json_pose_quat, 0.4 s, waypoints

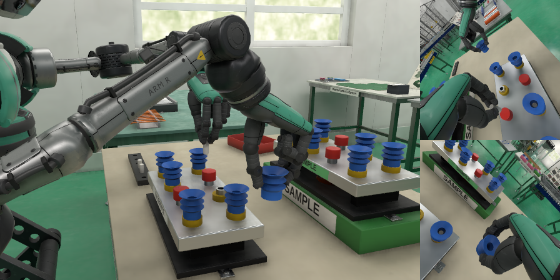R 497 -366 176, -1 1 -100, 99 16 -1, 28, tips 16 23 124, 25 64 125, 8 68 125, -10 43 56, -22 42 51. L 475 -111 177, 0 -6 -100, -22 97 -6, 4, tips 16 -35 124, 23 -52 125, 7 -55 126, -10 -42 59, -22 -40 53. Base. Camera 244 -836 373, 31 92 -26, 95 -32 0
{"right": {"position": [0.497, -0.366, 0.176], "rotation": [0.006, -0.650, -0.760, 0.000], "gripper": 0.028, "thumb": [0.016, 0.023, 0.124], "index": [0.025, 0.064, 0.125], "middle": [0.008, 0.068, 0.125], "ring": [-0.010, 0.043, 0.056], "little": [-0.022, 0.042, 0.051]}, "left": {"position": [0.475, -0.111, 0.177], "rotation": [0.001, 0.112, -0.993, 0.030], "gripper": 0.004, "thumb": [0.016, -0.035, 0.124], "index": [0.023, -0.052, 0.125], "middle": [0.007, -0.055, 0.126], "ring": [-0.010, -0.042, 0.059], "little": [-0.022, -0.040, 0.053]}, "base": [0.000, 0.000, 0.000]}

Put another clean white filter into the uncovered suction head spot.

{"right": {"gripper": 0.013, "thumb": [0.021, 0.061, 0.109], "index": [0.021, 0.045, 0.119], "middle": [0.006, 0.048, 0.117], "ring": [-0.011, 0.042, 0.056]}, "left": {"position": [0.480, -0.187, 0.152], "rotation": [-0.007, 0.156, -0.987, 0.032], "gripper": 0.000, "thumb": [0.014, -0.041, 0.122], "index": [0.023, -0.051, 0.124], "middle": [0.006, -0.051, 0.124], "ring": [-0.010, -0.042, 0.058], "little": [-0.021, -0.041, 0.053]}}
